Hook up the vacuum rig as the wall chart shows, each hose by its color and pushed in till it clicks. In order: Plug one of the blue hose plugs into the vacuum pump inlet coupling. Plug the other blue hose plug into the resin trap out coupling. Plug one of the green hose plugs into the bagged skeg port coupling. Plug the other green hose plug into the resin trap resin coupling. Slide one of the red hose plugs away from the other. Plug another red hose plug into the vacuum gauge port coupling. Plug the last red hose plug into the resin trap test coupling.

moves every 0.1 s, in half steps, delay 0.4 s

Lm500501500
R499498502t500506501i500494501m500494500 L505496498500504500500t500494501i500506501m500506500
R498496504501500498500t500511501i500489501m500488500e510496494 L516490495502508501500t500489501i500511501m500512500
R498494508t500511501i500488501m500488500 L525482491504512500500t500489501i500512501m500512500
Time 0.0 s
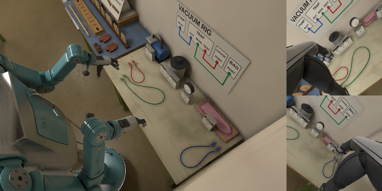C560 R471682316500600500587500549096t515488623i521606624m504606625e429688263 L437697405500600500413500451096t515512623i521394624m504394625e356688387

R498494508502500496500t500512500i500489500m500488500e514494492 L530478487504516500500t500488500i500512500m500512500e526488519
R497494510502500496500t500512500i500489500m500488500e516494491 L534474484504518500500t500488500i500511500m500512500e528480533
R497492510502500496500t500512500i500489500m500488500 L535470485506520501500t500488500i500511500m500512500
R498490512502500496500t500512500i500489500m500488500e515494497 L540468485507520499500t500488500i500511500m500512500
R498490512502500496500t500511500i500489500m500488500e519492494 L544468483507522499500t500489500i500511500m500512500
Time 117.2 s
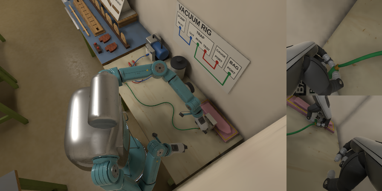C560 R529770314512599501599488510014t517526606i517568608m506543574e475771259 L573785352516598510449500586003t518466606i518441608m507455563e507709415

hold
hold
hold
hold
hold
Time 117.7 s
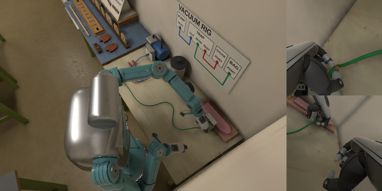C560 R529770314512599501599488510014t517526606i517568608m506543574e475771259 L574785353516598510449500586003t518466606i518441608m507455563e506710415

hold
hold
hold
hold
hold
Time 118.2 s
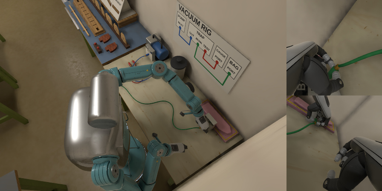C560 R529770314512599501599488510014t517526606i517568608m506543574e475771259 L574785353516598510448500586003t518466606i518441608m507455563e507710415

hold
hold
hold
L502500500
L504498502
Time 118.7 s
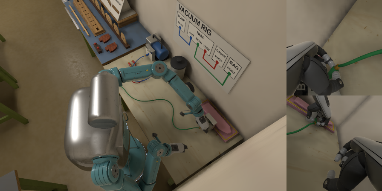C560 R529770314512599501599488510014t517526606i517568608m506543574e475771259 L574785353516598510448500586003t518466606i518441608m507455563e507710415

L504498502
L504498502
hold
L504500502
hold
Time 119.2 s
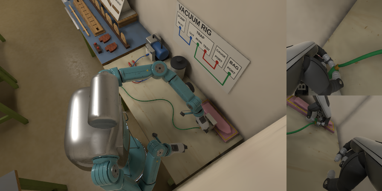C560 R529770314512599501599488510014t517526606i517568608m506543574e475771259 L574785353516598510448500586003t518466606i518441608m507455563e507710415

hold
L502498500
L504498500
L504500502
L504500502
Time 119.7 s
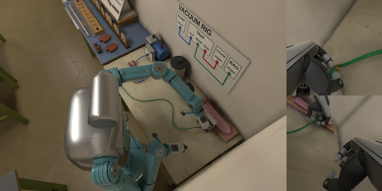C560 R529770314512599501599488510014t517526606i517568608m506543574e475771259 L575785354516598510448500586003t518466606i518441608m507455563e506711415

L504500502
hold
L502500502
L504500502
hold
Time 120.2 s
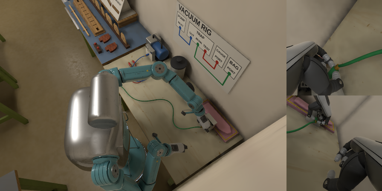C560 R529770314512599501599488510014t517526606i517568608m506543574e475771259 L576784354516598510448500586003t518466606i518441608m507455563e507711415

L504500502
L506500504
hold
L498500500
L498500500
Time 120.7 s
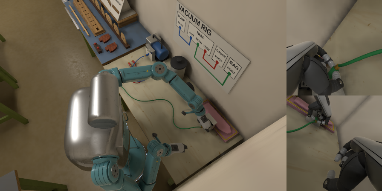C560 R529770314512599501599488510014t517526606i517568608m506543574e475771259 L576784354516598510449500586003t518466606i518441608m507455563e507712414

hold
hold
hold
hold
Lt502489495i502510496m500500501
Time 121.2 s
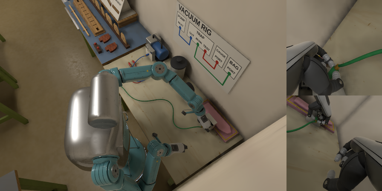C560 R529770314512599501599488510014t517526606i517568608m506543574e475771259 L576784354516598510449500586003t518466606i518440608m507455563e507712415

Lt502484491i503515492
Lt502484491i503516491
Lt502485492i503515492m500500499
Lt501489495i501511494
Lt501493497i502508496
L500500502
L502500502
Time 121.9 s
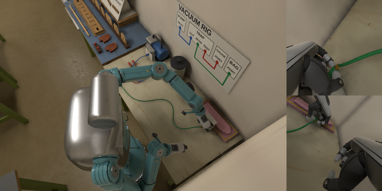C560 R529770314512599501599488510014t517526606i517568608m506543574e475771259 L576784354516598510448500586002t518465606i519441608m507455564e506712415

L504500502t501492496
L504500502
L506500504i501509495
Lt500490495i501510494
L506500504t501488494i502512493
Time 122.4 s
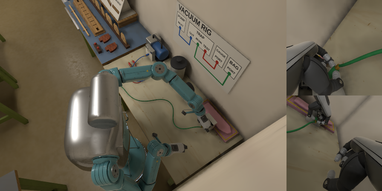C560 R529770314512599501599488510014t517526606i517568608m506543574e475771259 L576784354516598510449500586003t519466606i519441609m507455563e506712415

L506500504t501486493i502513492
L506500504t502485492i503515491
Lt502484491i504516490
L508498506
hold
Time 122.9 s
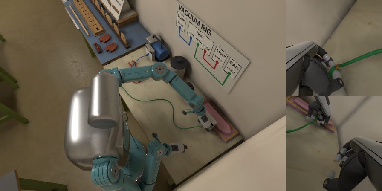C560 R529770314512599501599488510014t517526606i517568608m506543574e475771259 L577785355516598510449500586002t519465606i519441608m507455563e506712414

L508498508
L508498508
L510498509
L510500509
L511500511
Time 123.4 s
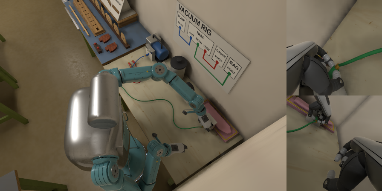C560 R529770314512599501599488510014t517526606i517568608m506543574e475771259 L578785355516598510449500586002t519465606i518441608m507455563e507713414

hold
L513498511
L513500513
L513500513
hold
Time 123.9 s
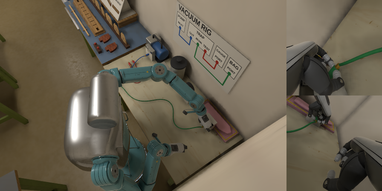C560 R529770314512599501599488510014t517526606i517568608m506543574e475771259 L578785355516598510449500586002t520465606i518441608m507455563e507714413

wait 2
L511498513t498484491
L511498515
hold
L511498515
L513498515
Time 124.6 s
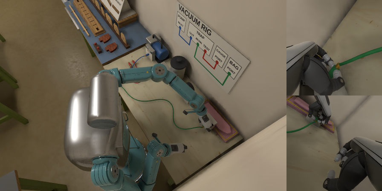C560 R529770314512599502599488510014t517526606i517568608m506543574e475771259 L578785355516598510449500586002t521465605i518441608m507455563e507714413

hold
L513498515
L511498513
hold
L511498513
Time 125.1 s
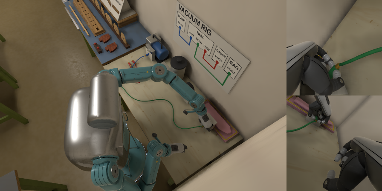C560 R529770314512599502599488510014t517526606i517568608m506543574e475771259 L578785355516598510449500586002t520465605i518441608m507455563e506714413

L513496515
hold
L515498515
hold
hold
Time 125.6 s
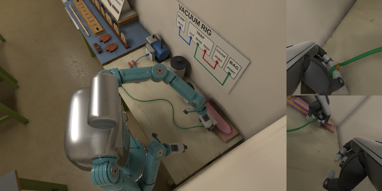C560 R529770314512599502599488510014t517526606i517568608m506543574e475771259 L579785356516598509449500586002t520465605i518441608m507455563e506715413

hold
L513498515
L511498513
L509498513
L507498510
L506496508
L502496508
